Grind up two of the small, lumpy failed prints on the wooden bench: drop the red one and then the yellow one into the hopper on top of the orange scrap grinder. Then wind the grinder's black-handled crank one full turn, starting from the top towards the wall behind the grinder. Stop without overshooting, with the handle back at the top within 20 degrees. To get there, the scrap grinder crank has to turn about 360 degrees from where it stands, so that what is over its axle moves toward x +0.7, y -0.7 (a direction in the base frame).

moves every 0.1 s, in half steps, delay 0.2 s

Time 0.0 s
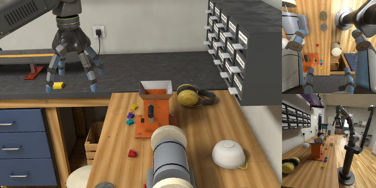C526 R450585446500600500432500573150t500414647i586500647m500586647r414500647e383560397

hold
R507514507500498500500t500506500i494500500m500494500r506500500
R517538517500494500500t500512500i489500500m500489500r511500500
R531566529501488498500t500511500i489500500m500489500r511500500e537516485
R539586539501484498500t500509499i490500499m500490499r510500499e554526479
R546598546502480497500t500506500i489500500m500489500r511500500e564532478
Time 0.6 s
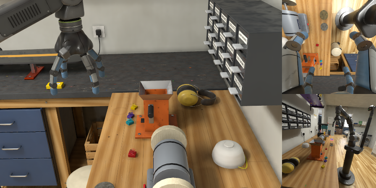C526 R451587447500600500431500572144t500420647i580500647m500580647r420500647e384560396

R547606548502480497500t500505500i489500500m500489500r511500500e575542479
R550610547501478496500t500505500i488500500m500488500r512500500e575544486
R552610548501478496500t500507500i489500500m500489500r511500500
R551610550501476496500t500508500i489500500m500489500r511500500
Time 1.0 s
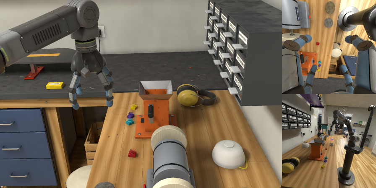C526 R460606455501600501423500563118t500431647i565500647m500565647r435500647e394565393

R551612550502476497500t500508500i488500500m500488500r512500500
R549612549502476497500t500508500i488500500m500488500r512500500
R548610550502476497500t500509500i488500500m500488500r512500500
R546608549501476496500t500509500i488500500m500488500r512500500
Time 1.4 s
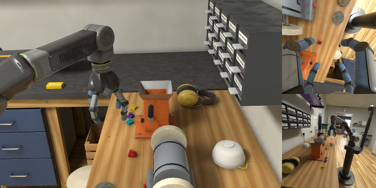C526 R468622463503600501415502553099t500439647i553500647m500553647r447500647e407573394

R545604548501478496500t500510500i488500500m500488500r512500500
R540598545501480496500t500512500i488500500m500488500r512500500
R536592540501482496500t500512500i494500500m500494500r506500500
R530580531501486496500t500512500i495500500m500495500r505500500
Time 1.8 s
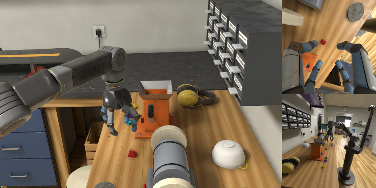C526 R476641471504600502409503541074t500450647i539500647m500539647r461500647e418581398

R524566524502490497500t500509500i499500500m500499500r501500500
R516546516501494498500t500508497i484500495m500484495r516500495
R509528508t500502500i498500500m500498500r502500500
R505512503t500504499i494500498m500494498r506500498
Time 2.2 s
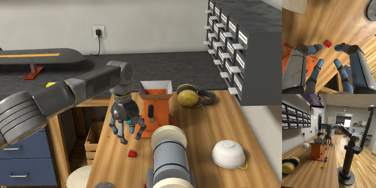C526 R482657478506600503405504532051t500465647i532500647m500532647r468500647e424589401

R502504501t500513496i486500494m500486494r514500494
Rt500502501i504500501m500504501r496500501
hold
Ri512500504m500512504r488500504
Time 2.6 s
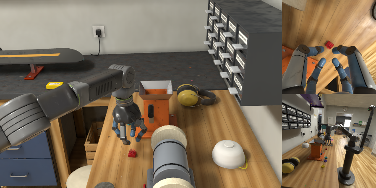C526 R483659479506600503405505531029t500475644i519500643m500519643r481500643e426591402

hold
R500500500500498500500t500499500r508500501
Rr513500497
Rr517500493
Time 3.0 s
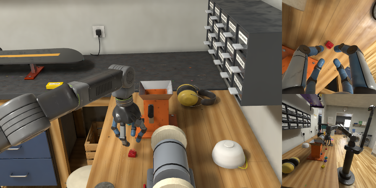C526 R483659479506600503405505531044t500470647i530500646m500530646r470500646e426591402

Rr517500492
Rr516500491
Rr515500490
Rr514500489
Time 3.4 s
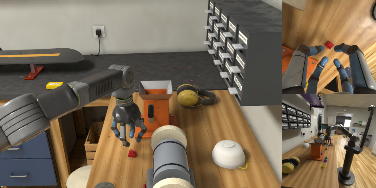C526 R483659479506600503405505530045t500470647i530500646m500530646r489500640e426591402

Rr514500488
Rr513500488
Rr512500487
Rr511500487
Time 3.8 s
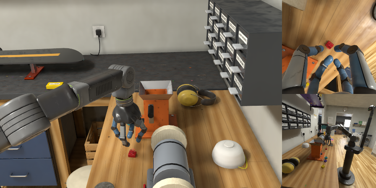C526 R483659479506600503405505530045t500470647i530500646m500530646r506500627e426591402

Rr509500487
Rr506500489
Rr503500492
Rr501500493
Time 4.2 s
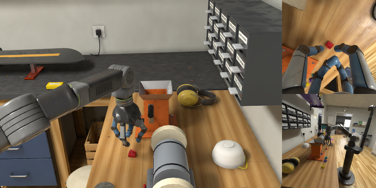C526 R483659479506600503405505530045t500470647i530500646m500530646r517500614e426591402

R500512500500502500500
R497532501e500502500
R499552502500502500500
R499560502500502500500
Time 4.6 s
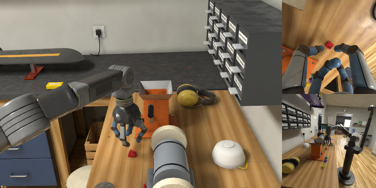C526 R483660479506600503405505531045t500470647i530500646m500530646r520500604e426591402

R502558501
R502550501
R502536501
hold
